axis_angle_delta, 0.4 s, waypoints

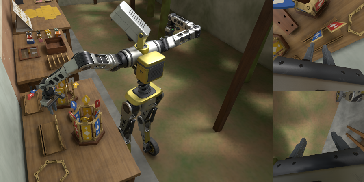R 283 -542 363, 0 0 -100, -24 97 0, 77. L 104 645 255, 0 -2 -100, -52 85 -2, 26. Base. Camera -952 873 1233, 59 -51 -63, -62 -78 5

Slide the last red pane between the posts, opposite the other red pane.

right position: 0.0 0.0 0.0
left position: -4.9 1.7 0.0; rotation: 0.00 0.00 -1.00 26.7; gripper: 2.3
base: 0.0 0.0 0.0
